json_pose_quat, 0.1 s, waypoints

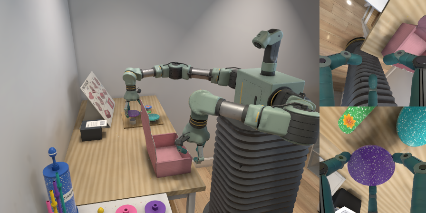R 631 -412 85, 0 0 -100, -32 95 0, 88, tips 0 -55 146, 43 25 147, -44 25 147. L 485 240 170, 0 -21 -98, 86 -49 10, 44, tips 0 30 132, 26 -15 133, -26 -15 133. Base. Camera 781 949 677, -22 -90 -38, -97 23 -1
{"right": {"position": [0.631, -0.412, 0.085], "rotation": [0.002, 0.163, -0.987, 0.001], "gripper": 0.088, "thumb": [0.000, -0.055, 0.146], "index": [0.043, 0.025, 0.147], "middle": [-0.044, 0.025, 0.147]}, "left": {"position": [0.485, 0.240, 0.170], "rotation": [0.089, 0.862, 0.496, -0.053], "gripper": 0.044, "thumb": [0.000, 0.030, 0.132], "index": [0.026, -0.015, 0.133], "middle": [-0.026, -0.015, 0.133]}, "base": [0.000, 0.000, 0.000]}

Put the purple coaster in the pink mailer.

{"right": {"position": [0.629, -0.408, 0.086], "gripper": 0.074, "thumb": [0.000, -0.044, 0.146], "index": [0.028, 0.016, 0.145], "middle": [-0.029, 0.017, 0.145]}, "left": {"position": [0.486, 0.240, 0.170], "thumb": [0.000, 0.030, 0.133]}, "base": [0.000, 0.000, -0.001]}
